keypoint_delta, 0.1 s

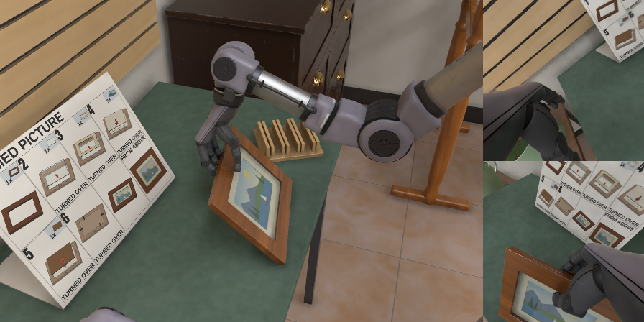R -31 672 815, 42 82 -40, -88 48 5, 22, tips 16 31 123, 22 68 125, 5 67 125, -12 64 121, -32 65 109. L -266 678 284, 0 100 0, 94 0 -33, 96, tips 15 12 123, 26 -105 124, 5 -106 125, -16 -106 122, -40 -102 103. Camera 1667, -1 62 78, 100 1 0

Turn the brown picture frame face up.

R485506496502504509511501510t500500500i500498500m500499499r500499500l500500500 L500500500
